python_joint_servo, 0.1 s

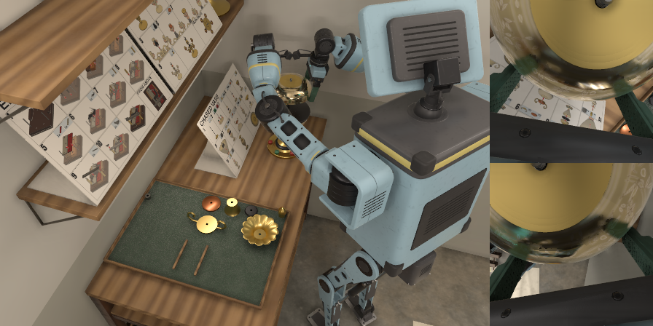R joints 84 10 -57 76 68 -107 -5, 524 -37 312, 7 13 -99, 88 -47 0, 110. L joints 94 6 -62 42 75 -104 -83, 593 96 312, -7 -14 -99, -89 46 0, 110. Torso joints 517. Base. Camera -439 818 1274, 58 -34 -74, -51 -86 -1
right.servo_j([1.464, 0.178, -0.989, 1.330, 1.191, -1.860, -0.089])
right.gripper.move(0.110)
left.servo_j([1.633, 0.101, -1.077, 0.730, 1.311, -1.818, -1.451])
left.gripper.move(0.110)
torso.move(0.517)
base.move(0.000, 0.000, 0.000)

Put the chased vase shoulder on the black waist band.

right.servo_j([1.452, 0.174, -0.989, 1.332, 1.181, -1.832, -0.082])
left.servo_j([1.617, 0.097, -1.070, 0.746, 1.323, -1.810, -1.448])
left.gripper.move(0.109)
